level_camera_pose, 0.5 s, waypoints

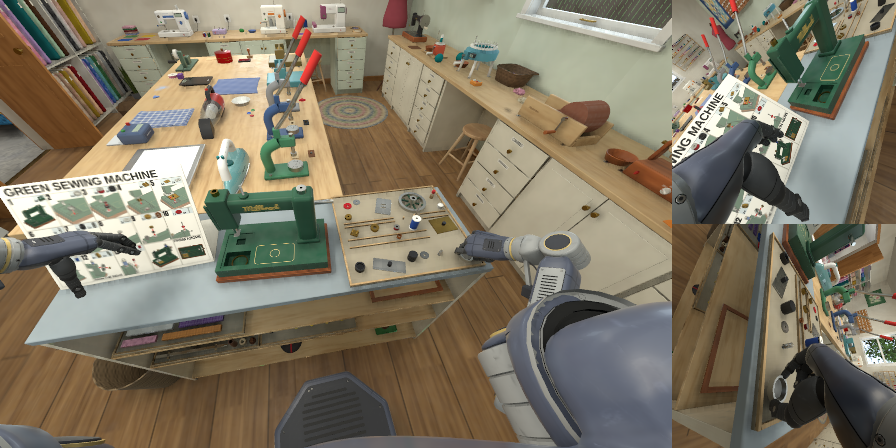R 413 598 377, 16 91 39, -92 0 38, 21, tips 15 22 124, 15 72 125, 6 44 69, -10 40 61, -21 40 55. L -508 449 244, 0 100 0, -45 0 -89, 96, tips 15 12 123, 21 -106 124, 4 -106 125, -13 -107 122, -28 -104 102. Base. Head -11 50. Camera 624, 0 76 64, 100 0 0
R603650344516591539408500538021t500500500i500500500m500500500r500500500l500500500 L373612311500600500455500411096t500500500i500500500m500500500r500500500l500500500 B500500500 E500500

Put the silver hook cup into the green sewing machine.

R603644344516591539408500538000t501513497i501486497m500500495r500501496l500500497
